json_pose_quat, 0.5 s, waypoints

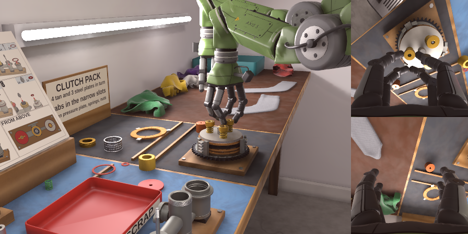R 455 -338 141, 1 0 -100, -12 99 0, 126, tips 18 -74 147, 18 74 147, -18 74 147, -18 -74 147. L 366 -91 103, -1 0 -100, 65 76 0, 22, tips 18 19 146, 18 -19 146, -18 -8 143, -18 7 143. Base. Camera 247 833 391, 25 -92 -29, -96 -26 -1
{"right": {"position": [0.455, -0.338, 0.141], "rotation": [0.003, -0.061, 0.998, 0.001], "gripper": 0.126, "thumb": [0.018, -0.074, 0.147], "index": [0.018, 0.074, 0.147], "middle": [-0.018, 0.074, 0.147], "ring": [-0.018, -0.074, 0.147]}, "left": {"position": [0.366, -0.091, 0.103], "rotation": [0.004, -0.348, -0.937, 0.000], "gripper": 0.022, "thumb": [0.018, 0.019, 0.146], "index": [0.018, -0.019, 0.146], "middle": [-0.018, -0.008, 0.143], "ring": [-0.018, 0.007, 0.143]}, "base": [0.000, 0.000, 0.000]}

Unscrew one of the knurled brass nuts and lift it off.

{"left": {"position": [0.360, -0.096, 0.103], "rotation": [0.001, -0.558, -0.830, 0.002], "gripper": 0.027, "thumb": [0.018, 0.022, 0.146], "index": [0.018, -0.022, 0.147], "middle": [-0.018, -0.020, 0.146], "ring": [-0.018, 0.020, 0.146]}}
